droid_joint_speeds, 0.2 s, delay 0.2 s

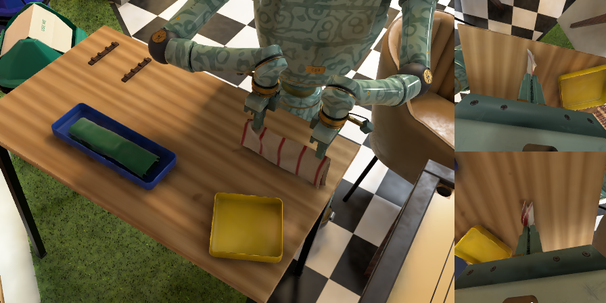R joints 60 45 -62 125 115 -131 61, 386 -189 130, 2 0 -100, -84 55 -2, 2. L joints 66 -2 -59 77 103 -139 -8, 488 -32 133, 1 -1 -100, 83 -56 2, 2. Torso joints 333. Base. Camera 1357 -364 1127, -65 7 -75, 2 100 7

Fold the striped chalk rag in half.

[-0.24, -0.16, -0.40, 0.29, -0.71, -0.14, 0.47, 0.96, -0.58, 0.34, 0.04, 0.77, -0.72, 0.36, -0.18, 0.97, 0.001, 0.000, 0.000, 0.00]
